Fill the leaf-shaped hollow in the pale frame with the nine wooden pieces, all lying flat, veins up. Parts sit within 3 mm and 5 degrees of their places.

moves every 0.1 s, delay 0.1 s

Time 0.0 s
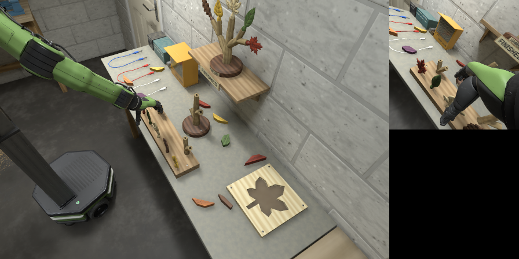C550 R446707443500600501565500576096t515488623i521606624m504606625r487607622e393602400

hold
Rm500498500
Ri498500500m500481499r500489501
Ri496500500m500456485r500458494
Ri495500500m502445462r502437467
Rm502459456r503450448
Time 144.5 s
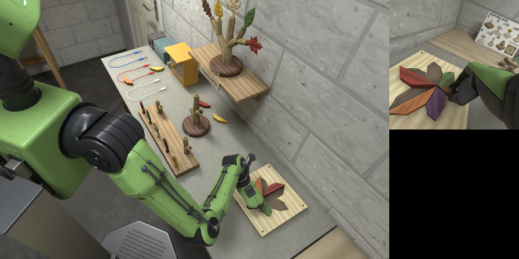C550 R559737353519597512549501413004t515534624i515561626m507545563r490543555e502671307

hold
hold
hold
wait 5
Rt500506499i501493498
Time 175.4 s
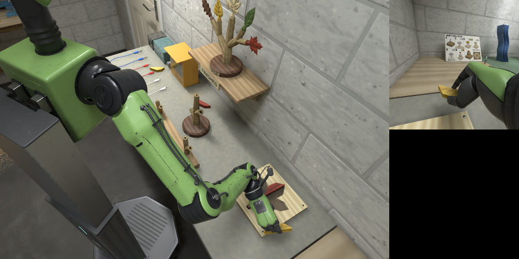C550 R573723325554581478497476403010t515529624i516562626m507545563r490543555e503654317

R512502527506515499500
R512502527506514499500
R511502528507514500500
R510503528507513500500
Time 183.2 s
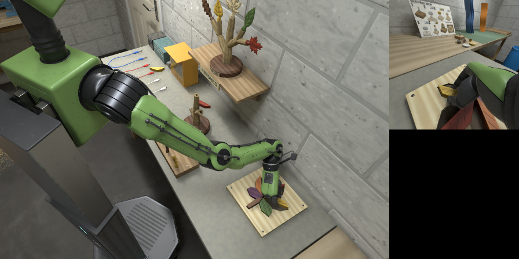C550 R583737355540589478451500413010t515529624i516562626m507545563r490543555e515666361

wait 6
R501500501500500500500
hold
R501500501
hold
hold
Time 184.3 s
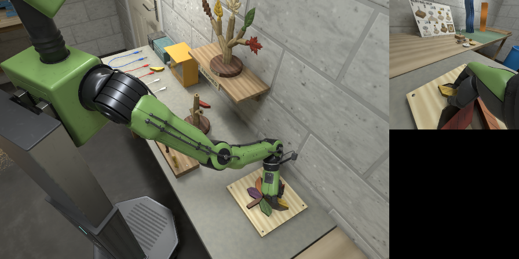C550 R583737355540589478451500413010t515529624i516562626m507545563r490543555e515666362

hold
hold
Rt500511497
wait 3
Rt500506498i501494498
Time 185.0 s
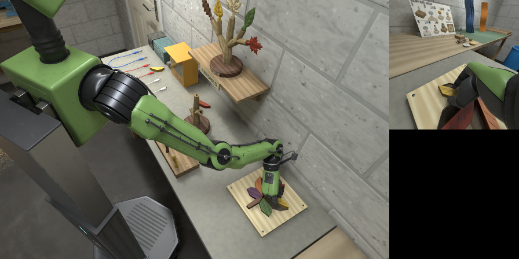C550 R583737355540589478451500413010t515529624i516562626m507545563r490543555e515666362

Rt500501500i500499500
Rt500499500i500501500
Rt500497500i500502500
Rt500496500i500503500
Rt500495500i500507500m500500502r500499502
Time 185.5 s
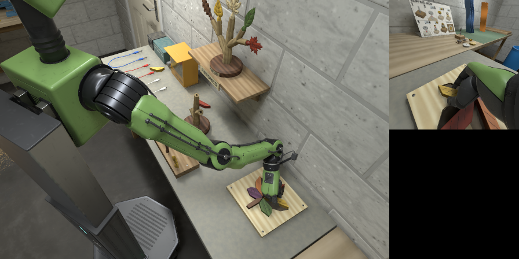C550 R583737355540589478451500413013t515527624i515565626m507545563r490543555e515666362

Rt500498500i499505499m500499505r500499505
Rm500498507r500499505
Rm500499507r500499505
Rm499500506r500499505
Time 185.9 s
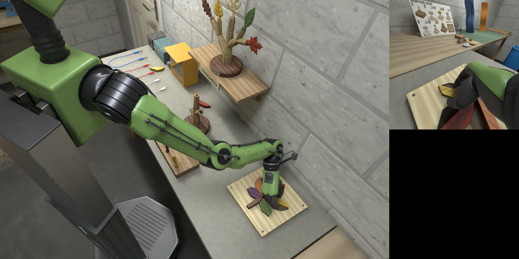C550 R583737355540589478451501413018t515524624i515570625m507543569r490542560e515666362

Ri500499500r500499505
hold
hold
R501498500
R501492500m500500501e500494498
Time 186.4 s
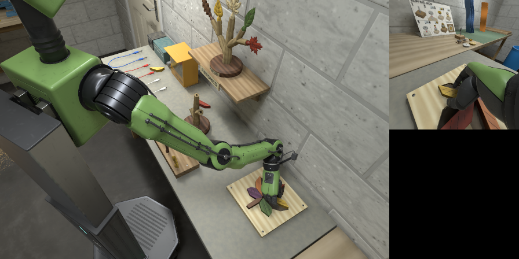C550 R583737355540589478451500413018t515524624i515570625m506543573r490540566e515666362

R500483500e500487497
R499476500500499500500e499480497
R499473499m500501501e499477497
R499474499e500477499
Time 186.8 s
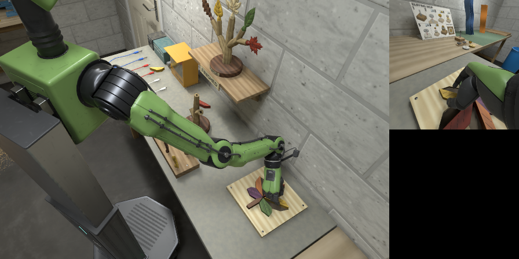C550 R583731355540589478452500412018t515524624i515570625m506543574r490540566e515661361

R499479500e500477501
R500488500
hold
hold
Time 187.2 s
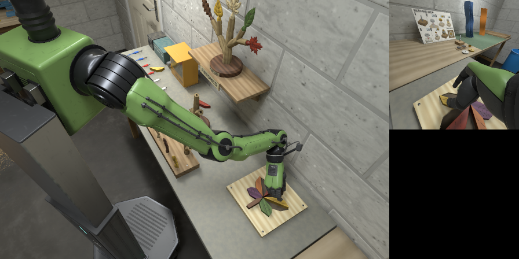C550 R583723355540589478452500412018t515524624i515570625m506543574r490540566e515652361

hold
hold
hold
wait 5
R497499500500499500500t500498500i500502500
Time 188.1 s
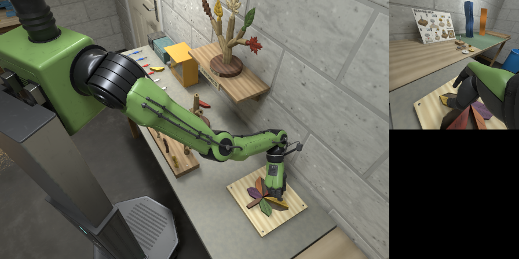C550 R583723355540589478452500412018t515524624i515570625m506543574r490540566e515652361

R495498500499497501500
R493497500498494502500
R492497499498492503500
R489496498497490503500
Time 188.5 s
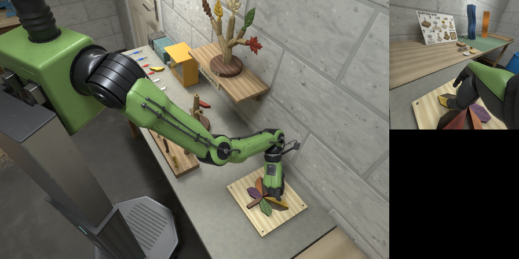C550 R581722355539589478457497410021t515522624i515572625m506544575r490540566e513654358

R486495498497488504500
R483493499496487504500
R482492499497486504500
R482492498497486504500
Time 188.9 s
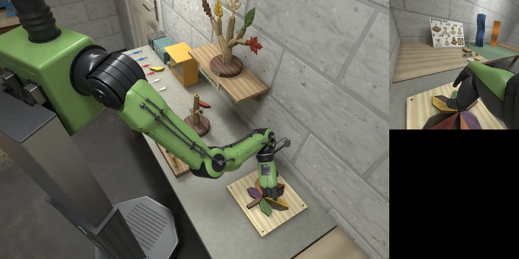C550 R575720355538590480474490404021t515522624i515572625m506544575r490540566e509657349

R481492498497485504500
R480491498497485505500
R479490498497484505500
R479488499497484505500
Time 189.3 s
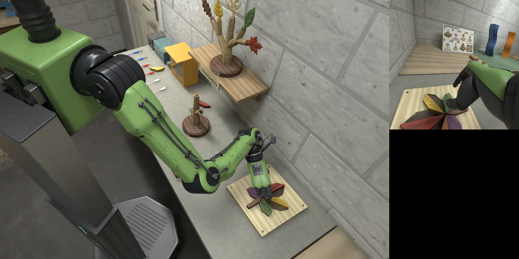C550 R567716354537592484496484401021t515522624i515572625m506544575r490540566e504657337

R478488499497483505500
R477488499497483505500
R477488498497484505500
R477487499497484505500
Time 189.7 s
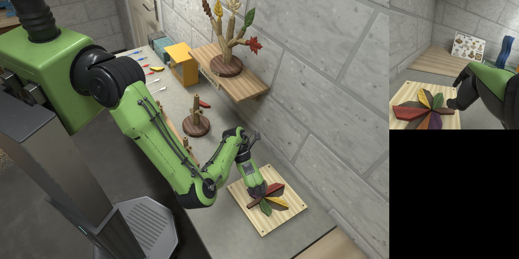C550 R558711354534593488521480404021t515522624i515572625m506544575r490540566e500653325

R477486500497484505500
R477487500497484506500
R478488500496484506500
R478488500496484506500
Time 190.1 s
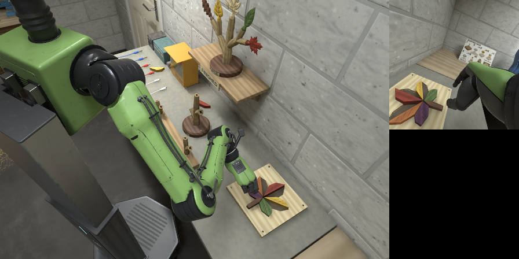C550 R548706354530595491545478413021t515522624i515572625m506544575r490540566e498647315

R479488500497484506500
R480489500497486506500
R483491501497489505500
R487493501498492503500
